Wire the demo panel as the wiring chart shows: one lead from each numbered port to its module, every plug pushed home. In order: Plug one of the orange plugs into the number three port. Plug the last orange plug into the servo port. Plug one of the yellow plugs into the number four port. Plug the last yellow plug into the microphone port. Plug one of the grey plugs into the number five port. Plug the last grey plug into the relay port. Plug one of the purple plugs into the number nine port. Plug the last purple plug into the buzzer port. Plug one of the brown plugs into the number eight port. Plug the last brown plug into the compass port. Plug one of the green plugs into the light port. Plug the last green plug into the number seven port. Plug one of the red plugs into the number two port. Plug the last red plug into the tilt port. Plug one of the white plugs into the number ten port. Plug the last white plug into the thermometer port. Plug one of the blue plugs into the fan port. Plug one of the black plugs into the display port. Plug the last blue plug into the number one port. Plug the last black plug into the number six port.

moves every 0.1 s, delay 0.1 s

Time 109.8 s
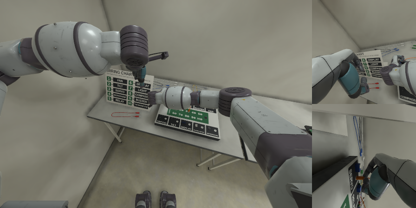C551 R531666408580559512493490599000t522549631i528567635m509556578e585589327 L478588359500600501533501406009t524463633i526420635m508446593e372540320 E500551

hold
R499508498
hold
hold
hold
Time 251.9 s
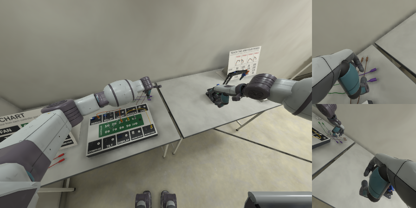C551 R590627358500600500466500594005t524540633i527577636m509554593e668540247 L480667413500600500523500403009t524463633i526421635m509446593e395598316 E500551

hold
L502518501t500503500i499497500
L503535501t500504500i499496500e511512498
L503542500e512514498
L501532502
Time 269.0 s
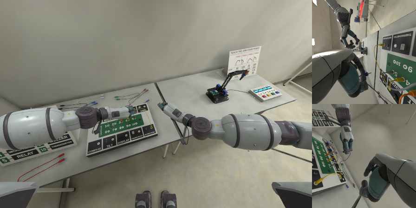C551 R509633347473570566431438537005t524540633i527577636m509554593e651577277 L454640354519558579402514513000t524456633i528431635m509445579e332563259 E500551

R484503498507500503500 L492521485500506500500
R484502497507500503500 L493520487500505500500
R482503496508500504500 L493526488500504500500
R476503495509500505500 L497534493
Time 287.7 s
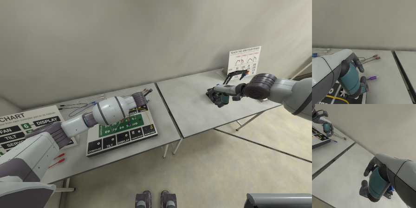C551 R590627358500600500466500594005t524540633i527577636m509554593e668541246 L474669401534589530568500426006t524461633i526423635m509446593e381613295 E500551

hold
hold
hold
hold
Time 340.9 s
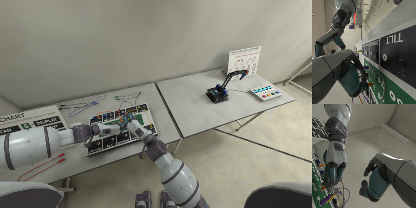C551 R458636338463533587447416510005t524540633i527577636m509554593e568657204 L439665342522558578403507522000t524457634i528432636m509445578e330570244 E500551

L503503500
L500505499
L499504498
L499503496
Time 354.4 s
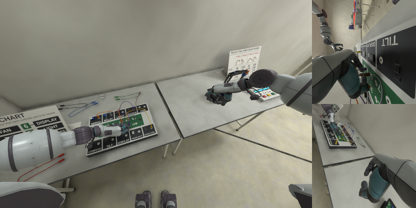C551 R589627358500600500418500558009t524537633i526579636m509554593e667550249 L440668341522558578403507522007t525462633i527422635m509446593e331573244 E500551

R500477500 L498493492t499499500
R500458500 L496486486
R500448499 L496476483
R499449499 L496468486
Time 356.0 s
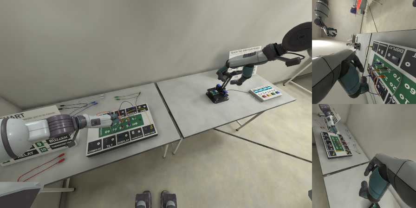C551 R589587358500600500418500558009t524537633i526579636m509554593e668544248 L428639338500573568400506494006t525461633i527423635m509446593e325548235 E500551

L479491510489485499500
L479493510489485499500
L479493510490485498500
L479494510490485498500
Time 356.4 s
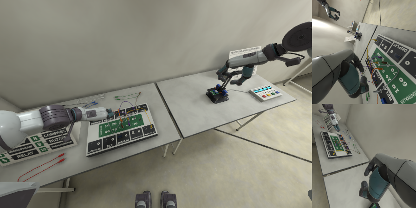C551 R589587358500600500418500558009t524537633i526579636m509554593e668544248 L419636341488583555404505472006t525461633i527423635m509446593e325546234 E500551

L479494510490484498500
L480494510490484497500
L480495510491485496500
L480495510491485496500
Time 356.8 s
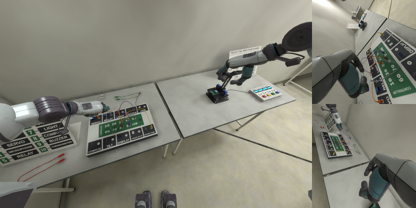C551 R589587358500600500418500558009t524537633i526579636m509554593e668544248 L410634345482590539413503452006t525461633i527423635m509446593e325545234 E500551

L479496509491485495500
L479495509492484495500
L478496509492484495500
L478496510493485494500
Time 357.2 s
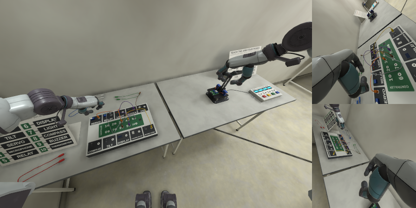C551 R589587358500600500418500558009t524537633i526579636m509554593e668544248 L402632348482596523426502433006t525461633i527423635m509446593e325544234 E500551

L477495510493485493500
L476495510494484493500
L475495511494484493500
L473496511495485493500
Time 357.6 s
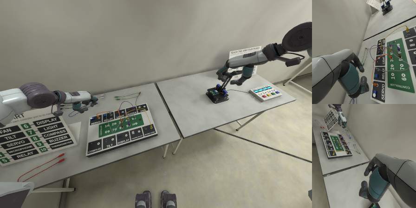C551 R589587358500600500418500558009t524537633i526579636m509554593e668544248 L392631352488599510442501418006t525461633i527423635m509446593e325544234 E500551

L470495513495485492500
L467494513496485492500
L466493514497488494500
L467494514498492496500
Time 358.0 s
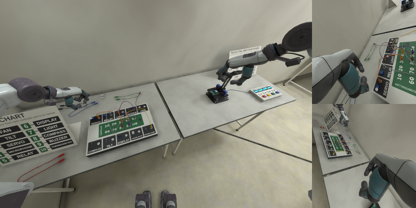C551 R589587358500600500418500558009t524537633i526579636m509554593e668544248 L380629356498600501461500408006t525461633i527423635m509446593e325543233 E500551

L479496510
hold
L500500500
hold
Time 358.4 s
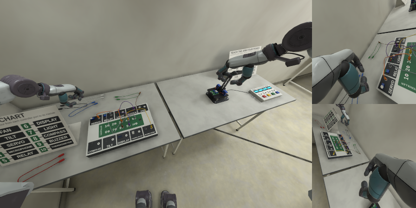C551 R589587358500600500418500558009t524537633i526579636m509554593e668544247 L373627360501600500465500406006t524461633i527423635m509446593e325543233 E500551

hold
B499497502
B498493506
B497487511
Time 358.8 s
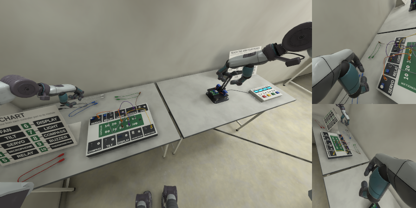C551 R589587358500600500418500558009t524537633i526579636m509554593e668544247 L373628360500600500465500406006t524461633i527423635m509446593e325542233 E500551

B497481516
B496476520
B495472524
B494468527
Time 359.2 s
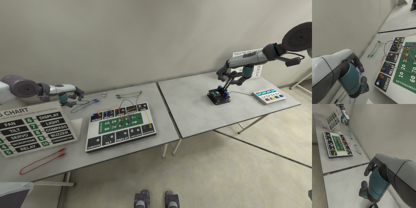C551 R589587358500600500418500558009t524537633i526579636m509554593e667544247 L373627360500600500465500406006t524461633i527423635m509446593e324543234 E500551

B493465529
B493463531
B493462532
B493461533
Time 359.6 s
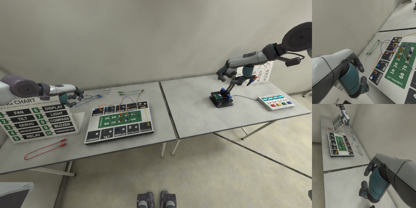C551 R589587358500600500418500558009t524537633i526579636m509554593e666544246 L373627360500600500465500406006t524461633i527423635m509446593e323543235 E500551

B493461533
B493462532
B494465530
B494468527
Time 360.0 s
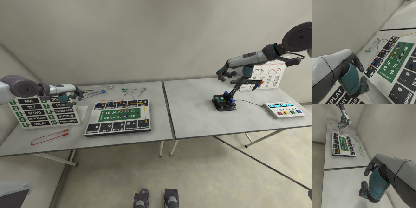C551 R589587358500600500418500558009t524537633i526579636m509554593e666544246 L373627360500600500465500406006t524461633i527423635m509446593e323542235 E500551

B495471524
B495475521
B496480517
B497486512
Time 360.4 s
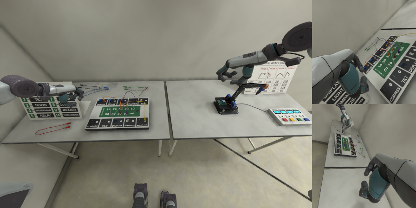C551 R589587358500600500418500558009t524537633i526579636m509554593e667544247 L373627360500600500465500406006t524461633i527423635m509446593e324542234 E500551

B498491507
hold
hold
hold
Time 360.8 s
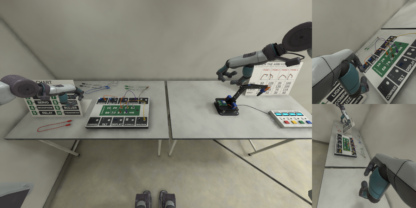C551 R589587358500600500418500558009t524537633i526579636m509554593e668544248 L373627360500600500465500406006t524461633i527423635m509446593e325542233 E500551

hold
hold
hold
L516502514499497498500t499502500i499498500
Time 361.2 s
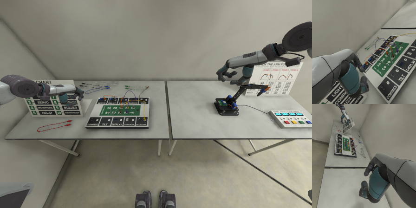C551 R589587358500600500418500558009t524537633i526579636m509554593e668544248 L373627360500600500465500406006t524461633i527423635m509446593e325543233 E500551

L531504528499493497500
L541507537499490495500t500502500
L542506538499489495500
L543506537499487494500
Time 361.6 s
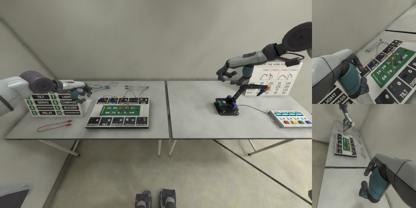C551 R589587358500600500418500558009t524537633i526579636m509554593e668544247 L386629370506600498475500403009t524463633i526421635m509446593e327548243 E500551

L543505537499486493500
L542505536500485493500
L542505537500484492500e517520542
L542506537501483492500e519520540
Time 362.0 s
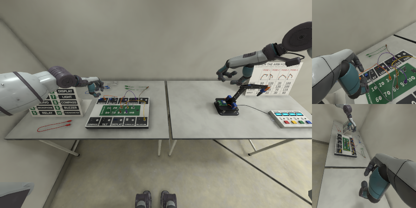C551 R589587358500600500418500558009t524537633i526579636m509554593e668544248 L404631385516599499494499400009t524463633i526421635m509446593e332558261 E500551

L542507537502482492500e521522539
L542507535502482492500e523524537
L541508534502482491500e524525536
L540506534503482491500e526525534
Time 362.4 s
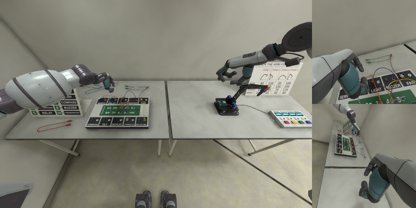C551 R589587358500600500418500558009t524537633i526579636m509554593e668544248 L421634400528596504519499402009t524463633i526421635m509446593e340566277 E500551

L540508533504482492500
L540507534505482492500
L540509534505482492500
L541510534505482493500
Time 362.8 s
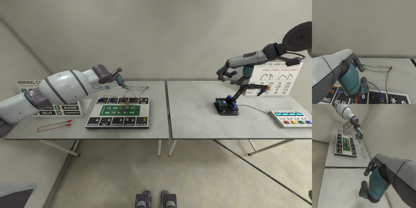C551 R589587358500600500418500558009t524537633i526579636m509554593e668544248 L438636415537591517543499410009t524463633i526421635m509446593e352577291 E500551

L542512534505482493500e543528532
L542513535506482494500e547528531
L542515535507482494500e551529529
L542520533507483495500e554530526
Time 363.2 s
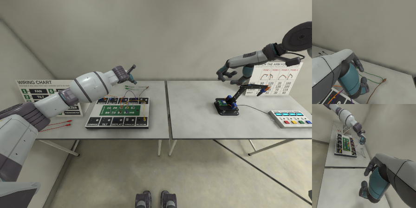C551 R589587358500600500418500558009t524537633i526579636m509554593e668544248 L455640430541585532564499423009t524463633i526421635m509446593e369588303 E500551

L540525532507484495500e556529523
L535533528507485496500e555529518
L528542522506486496500e552529511
L518550514506487497500e544530503
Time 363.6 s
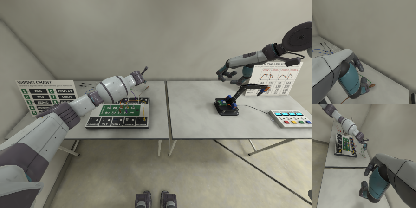C551 R589587358500600500418500558009t524537633i526579636m509554593e668544248 L470651442538579547578499438009t524463633i526421635m509446593e391600313 E500551

L509552507506489498500e536528497
L503551501504492499500e527524494
L500540499503495499500e519517495
L499524499
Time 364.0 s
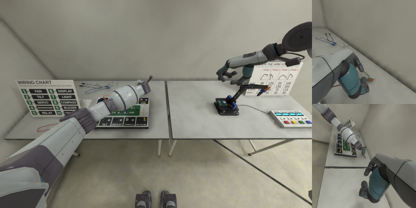C551 R589587358500600500418500558009t524537633i526579636m509554593e668544247 L474670446534575557586500449009t524463633i526421635m509446593e406610313 E500551

L499514499
L500504500
hold
hold
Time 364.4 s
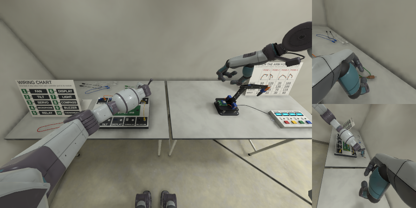C551 R589587358500600500418500558009t524537633i526579636m509554593e668544248 L474675446534574558587500450009t524463633i526421635m509446593e409613312 E500551

hold
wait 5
L503502512500502500500
L507505522500503500500
L508507525500503500500
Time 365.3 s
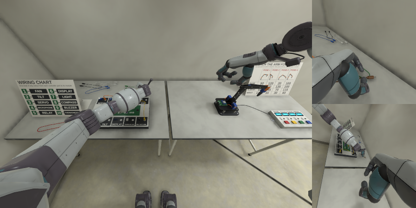C551 R589587358500600500418500558009t524537633i526579636m509554593e668544248 L474676449535574557586500448009t524463633i526421635m509446593e411613313 E500551

L507510519500502500500
L503511511
L501510503e508499503
L503508496
